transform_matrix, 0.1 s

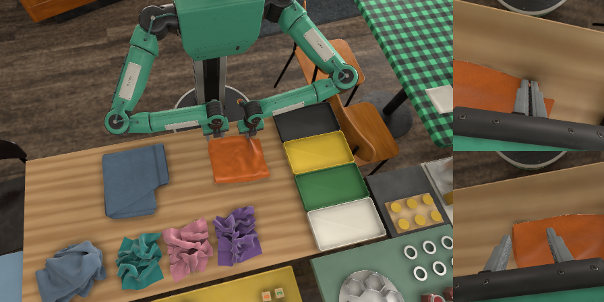R 425 -95 50, 0 0 -100, 0 100 0, 56. L 435 62 14, 1 -1 -100, 0 100 -1, 3. Base. Camera 1035 -239 1293, -39 13 -91, 25 97 3
right matrix: -1.000 0.004 0.004 0.425 0.004 1.000 -0.003 -0.095 -0.004 -0.003 -1.000 0.050; gripper: 0.056
left matrix: -1.000 0.005 0.009 0.435 0.005 1.000 -0.009 0.062 -0.009 -0.009 -1.000 0.014; gripper: 0.003
base: 0.000 0.000 0.000

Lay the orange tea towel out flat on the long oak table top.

right matrix: -1.000 0.004 0.004 0.425 0.004 1.000 -0.002 -0.094 -0.004 -0.002 -1.000 0.050
left matrix: -1.000 0.003 0.005 0.435 0.003 1.000 -0.004 0.064 -0.005 -0.004 -1.000 0.008
